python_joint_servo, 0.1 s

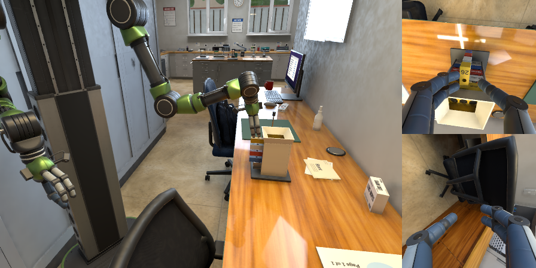R joints -3 -46 140 0 -85 -11, 301 -192 168, 74 16 -66, 63 18 75, 42, tips 0 -30 145, 12 29 147, -12 29 147. L joints 31 15 98 -37 -99 -95, 488 537 191, 21 6 -97, -53 85 -6, 32, tips 0 24 145, 12 -25 146, -12 -24 147. Torso joints 699. Base. Camera 939 -296 600, -63 66 -41, 73 68 -1
right.servo_j([-0.049, -0.803, 2.439, -0.001, -1.478, -0.195])
right.gripper.move(0.042)
right.move_thumb(0.000, -0.030, 0.145)
right.move_index(0.012, 0.029, 0.147)
right.move_middle(-0.012, 0.029, 0.147)
left.servo_j([0.548, 0.259, 1.703, -0.647, -1.723, -1.660])
left.gripper.move(0.032)
left.move_thumb(0.000, 0.024, 0.145)
left.move_index(0.012, -0.025, 0.146)
left.move_middle(-0.012, -0.024, 0.147)
torso.move(0.699)
base.move(0.000, 0.000, 0.000)

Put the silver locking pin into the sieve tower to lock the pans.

right.servo_j([-0.051, -0.803, 2.439, -0.002, -1.478, -0.192])
right.move_thumb(0.000, -0.030, 0.146)
left.servo_j([0.650, 0.299, 1.764, -0.621, -1.706, -1.821])
left.gripper.move(0.043)
left.move_thumb(0.000, 0.031, 0.145)
left.move_index(0.012, -0.029, 0.147)
left.move_middle(-0.012, -0.030, 0.147)
